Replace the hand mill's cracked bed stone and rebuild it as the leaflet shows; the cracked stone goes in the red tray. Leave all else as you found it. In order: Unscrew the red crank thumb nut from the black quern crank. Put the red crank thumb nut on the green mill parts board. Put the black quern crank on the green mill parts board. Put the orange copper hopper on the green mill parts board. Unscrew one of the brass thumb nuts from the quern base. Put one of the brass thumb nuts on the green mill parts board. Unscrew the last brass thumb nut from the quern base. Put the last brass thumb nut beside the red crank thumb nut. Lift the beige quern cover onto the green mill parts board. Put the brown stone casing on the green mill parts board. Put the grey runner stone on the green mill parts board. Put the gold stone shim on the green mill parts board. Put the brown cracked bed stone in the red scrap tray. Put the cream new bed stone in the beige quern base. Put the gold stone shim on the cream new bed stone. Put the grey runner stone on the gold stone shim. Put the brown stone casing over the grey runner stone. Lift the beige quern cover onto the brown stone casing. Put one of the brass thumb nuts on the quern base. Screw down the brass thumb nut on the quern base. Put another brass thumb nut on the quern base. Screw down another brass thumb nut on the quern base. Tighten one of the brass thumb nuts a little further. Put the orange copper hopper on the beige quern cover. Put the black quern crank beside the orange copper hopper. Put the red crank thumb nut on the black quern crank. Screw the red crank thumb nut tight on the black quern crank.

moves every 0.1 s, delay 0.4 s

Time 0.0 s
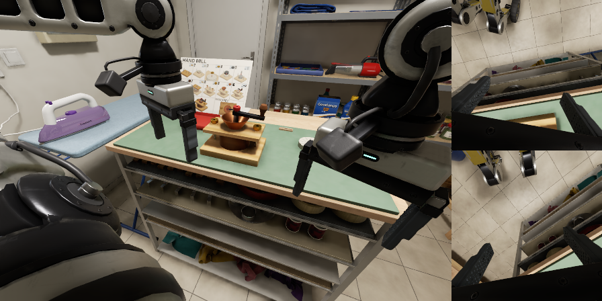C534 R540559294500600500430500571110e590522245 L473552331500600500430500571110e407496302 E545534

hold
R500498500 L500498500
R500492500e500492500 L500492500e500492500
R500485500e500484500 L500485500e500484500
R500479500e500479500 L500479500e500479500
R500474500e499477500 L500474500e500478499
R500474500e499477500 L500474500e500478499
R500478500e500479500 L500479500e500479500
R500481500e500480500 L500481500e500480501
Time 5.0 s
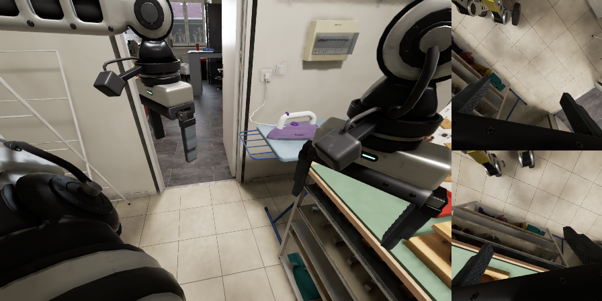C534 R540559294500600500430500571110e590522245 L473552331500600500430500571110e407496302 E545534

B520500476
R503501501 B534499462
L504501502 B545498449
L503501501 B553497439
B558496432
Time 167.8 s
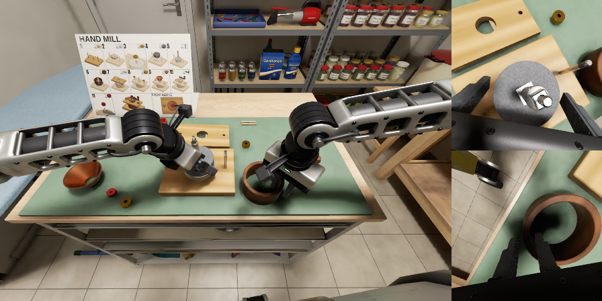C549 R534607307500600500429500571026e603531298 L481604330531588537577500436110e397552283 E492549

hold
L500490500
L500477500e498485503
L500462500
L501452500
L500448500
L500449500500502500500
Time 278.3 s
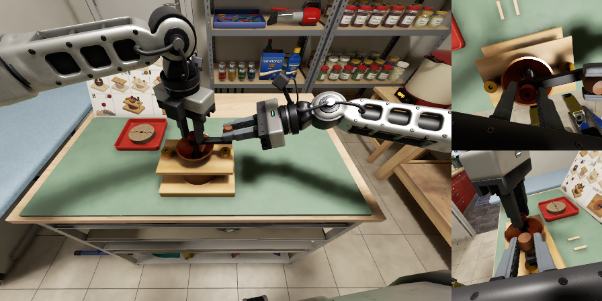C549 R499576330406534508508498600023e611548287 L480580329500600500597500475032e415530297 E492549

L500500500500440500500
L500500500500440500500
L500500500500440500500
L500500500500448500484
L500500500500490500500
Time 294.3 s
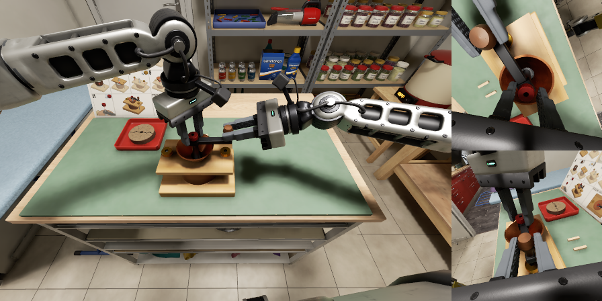C549 R499576330406534508508498600023e611548287 L480581329500600500441500419032e415531297 E492549

L500500500500441500500e498497499
L500500500500441500500
L500500500501441500500
L500500500500441500500
L500500500500441500500
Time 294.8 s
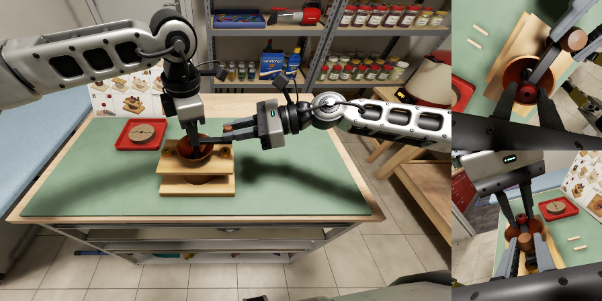C549 R499576330406534508508498600023e611548287 L480581329500600500555500416032e415531297 E492549

L500500500500449500484
L500500500500489500500
L500500500500531500500
L499500500500551500500
L500500500500555500500
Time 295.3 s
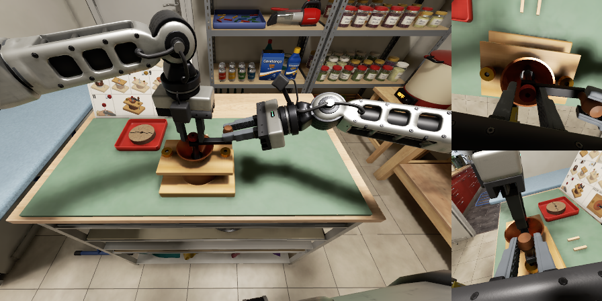C549 R499577330406534508508498600023e611549287 L480581329500600500599500510029e415531297 E492549

L500500500500556500490
L500500500500556500500
L499500500500555500500
L499500500500555500500
L499500500500555501500
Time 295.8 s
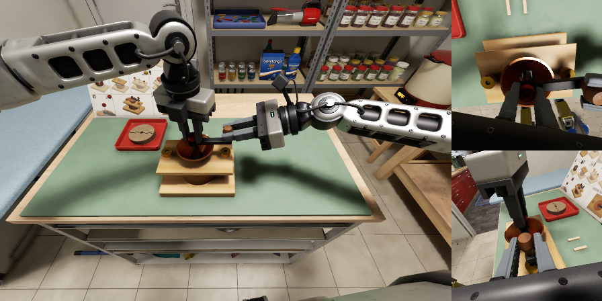C549 R499577329406534508508498600023e611549287 L480581329500600500591500458023e415531297 E492549

L499500500500555501500
L499500500500555500500
L499500500500551500500
L500500500500532500500
L500500500500512501500
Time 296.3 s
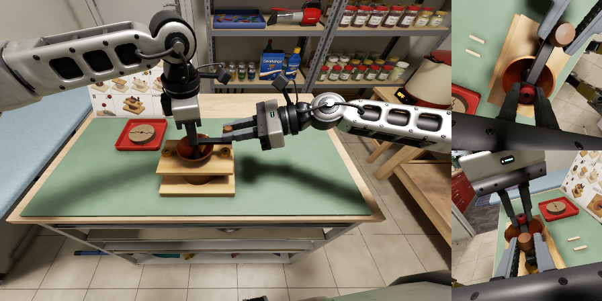C549 R499577329406534508508498600023e611549287 L480581329500600500500500400023e415532297 E492549

hold
hold
L499500500500511500500
L499500500500521500500
L499500499500525500500
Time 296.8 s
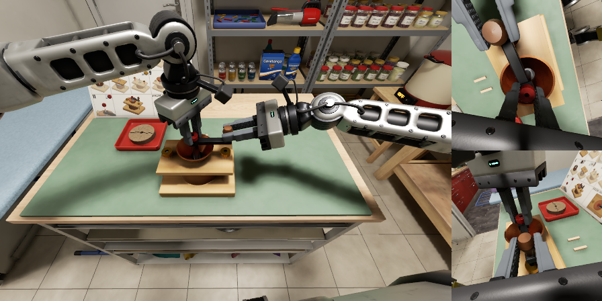C549 R499577330406534508508498600023e611549287 L480581329500600500443500418023e415532297 E492549

L499500499500526501500
L500500500500526501500
L500500500500526500500
L500500499500526500500
L500500499500525500500
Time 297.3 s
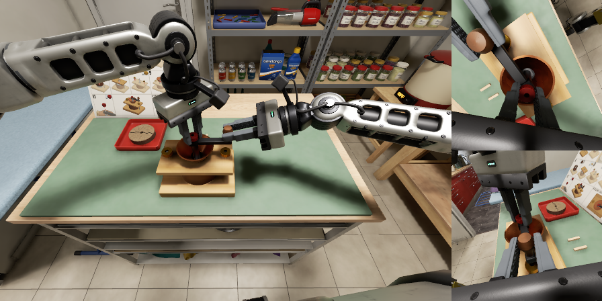C549 R499577329406534508508498600023e611549287 L480581329501600500425501434023e415532297 E492549

L500500499499526500500
L500500499499526500500
L500500499500525501500
L500500499500526501500
R500500500500500500500 L500500500500498500500
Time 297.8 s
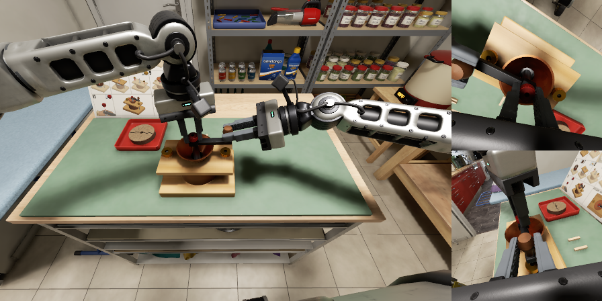C549 R499577329406534508508498600023e611549287 L480581329500600501402501481021e415532297 E492549

hold
hold
hold
hold
R501501500500500502500 L500500500500500500518
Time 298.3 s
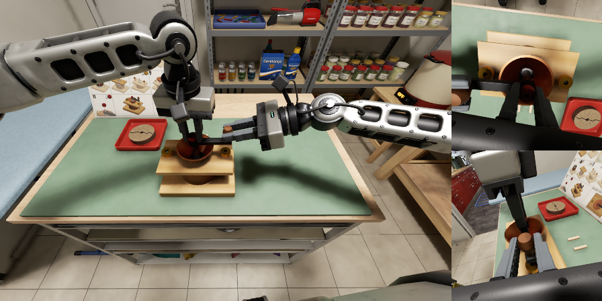C549 R499577329406534509509499600023e611548287 L480581329500600500400500502022e415532297 E492549

R503502500500500504500 L500498500
R504502500500500505500 L500491500
R503502500500500504500 L499484499
L491480496
R500500500500500501527 L480479493500500500530
L468481489
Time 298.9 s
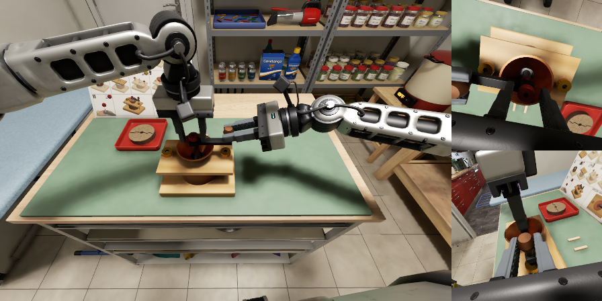C549 R499577329405530509509499600023e612551285 L480581329500600500400500502040e415532297 E492549

R502500499 L460484485
R510498499 L455487483
R518495498499500501500 L454490482
R522494498 L454492482
R522493498 L454493482
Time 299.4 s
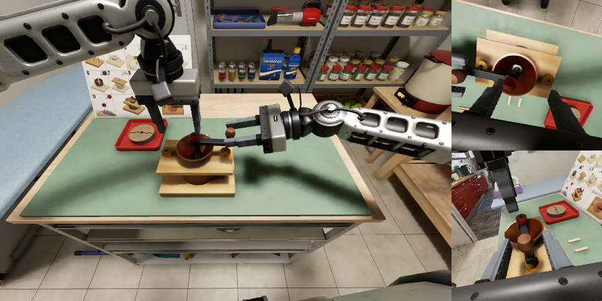C549 R500578329404527509509499600050e612553284 L469570325501600501400501502070e404528291 E492549

R520489498499499496500 L456495483
R519485498499499490500 L461497485499500501500
R523479499499500485500 L470498489
R527476499499500482500 L480498493
R525479499499500484500 L490499496
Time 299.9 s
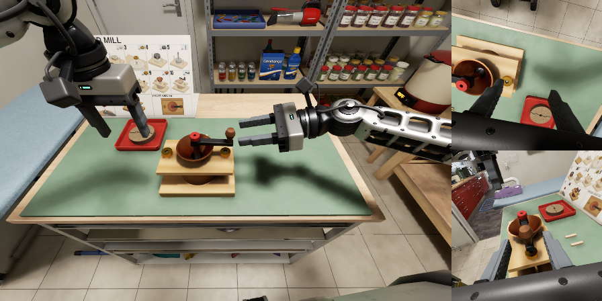C549 R510575328404527508509501600050e618549277 L444565316501600501400501502070e385528274 E492549

R518485499499500489500
R509493499499500495500
hold
hold
R499499500500500500500
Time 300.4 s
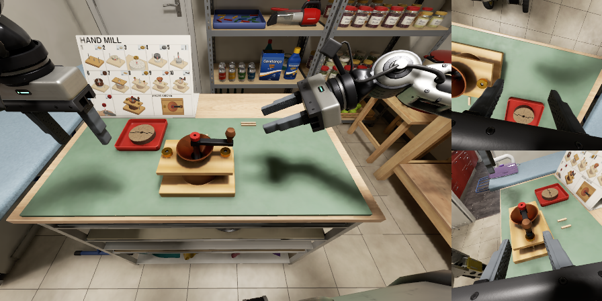C549 R522564328415552507509500600050e621538273 L433564312500600500400500502070e380529267 E492549

hold
R500500500
hold
hold
hold
hold
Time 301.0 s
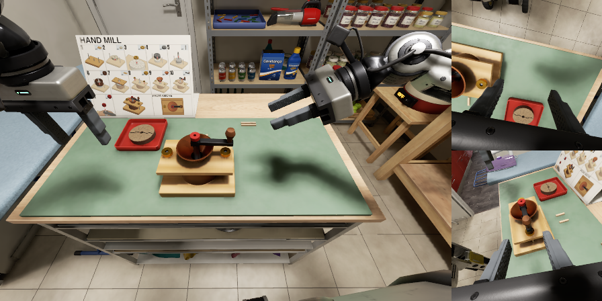C549 R524562327416554507509501600050e621537273 L433565312500600500400500502070e380529267 E492549

hold
hold
hold
hold
hold
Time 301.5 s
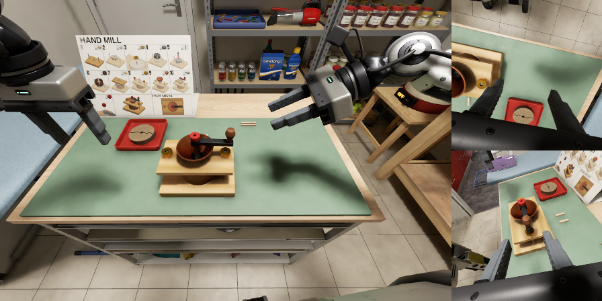C549 R524563327416554507509501600050e621537273 L433565312500600500400500502070e380529267 E492549

hold
hold
hold
hold
hold
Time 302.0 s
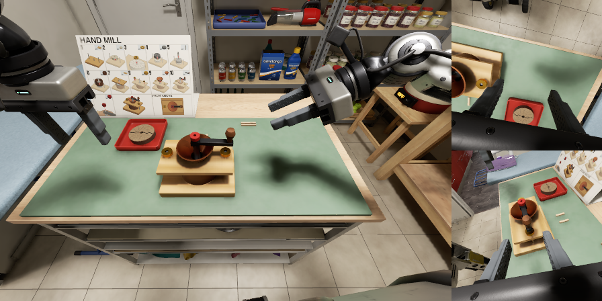C549 R524563327416554507509501600050e621537273 L433565312500600500400500502070e380529267 E492549

done
